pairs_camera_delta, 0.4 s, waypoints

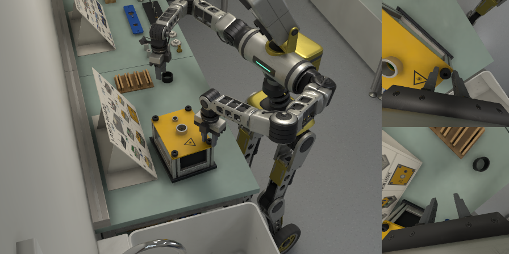R -126 -227 2043, 1 70 71, 35 -67 65, 40. L 69 51 1803, 1 70 71, 79 43 -43, 33. Base. Camera 1475, 0 -70 -72

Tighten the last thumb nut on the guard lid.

R: position x=+0 y=+0 z=+0 | L: position x=+0 y=+0 z=+0 rotation rx=+0.0 ry=-36.5 rz=-36.9 | base forward=+0 left=+0 turn_left=+0.0
